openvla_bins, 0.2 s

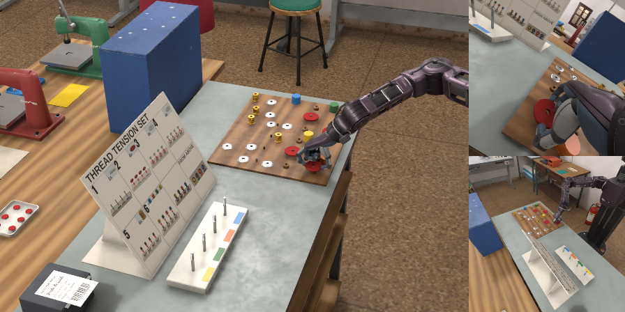R 225 36 1896, -6 92 39, -93 -19 30, 27, tips 12 12 92, 13 66 91, 6 37 58, -8 33 52, -17 33 47. Base. Camera 1127, -2 -82 -57

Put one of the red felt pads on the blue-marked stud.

128 117 121 128 128 128 38 129 125 129 128 129 129 128 128 127 128 128 128 128 128 127 128 128 128
